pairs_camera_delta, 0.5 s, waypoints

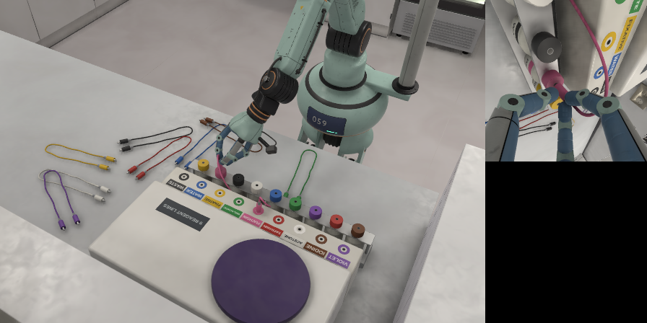R -53 -7 1268, -57 73 38, -73 -23 -65, 8, tips 0 -20 147, 8 2 144, -8 3 144. Base. Camera 1027, 1 -71 -70

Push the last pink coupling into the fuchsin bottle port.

position x=+4 y=+6 z=+7 rotation rx=+0.2 ry=+0.2 rz=-0.1 grip=-8 thumb thumb_x=+0 thumb_y=+0 thumb_z=+0 index index_x=-10 index_y=-4 index_z=-6 middle middle_x=+10 middle_y=-4 middle_z=-5 | base forward=+0 left=+0 turn_left=+0.0
